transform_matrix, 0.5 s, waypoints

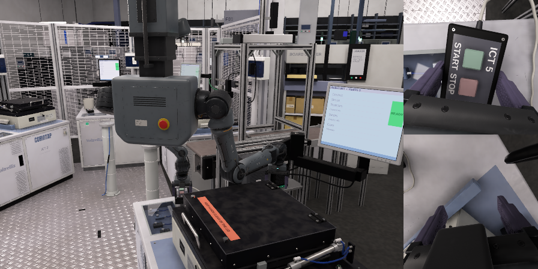R 431 -503 183, 0 0 -100, 0 -100 0, 94. L 475 48 53, 24 8 -97, 32 -95 0, 90. Base. Camera -1253 -483 924, 94 22 -27, 23 -97 0
right matrix: 1.000 0.000 0.001 0.431 0.000 -1.000 0.001 -0.503 0.001 -0.001 -1.000 0.183; gripper: 0.094
left matrix: 0.916 0.318 0.245 0.475 0.307 -0.948 0.082 0.048 0.258 0.000 -0.966 0.053; gripper: 0.090
base: 0.000 0.000 0.000

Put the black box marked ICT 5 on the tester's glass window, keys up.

right matrix: 1.000 0.000 0.000 0.430 0.000 -1.000 0.000 -0.503 0.000 0.000 -1.000 0.182
left matrix: 0.849 0.478 0.227 0.327 0.462 -0.879 0.121 0.105 0.257 0.002 -0.966 0.065; gripper: 0.080
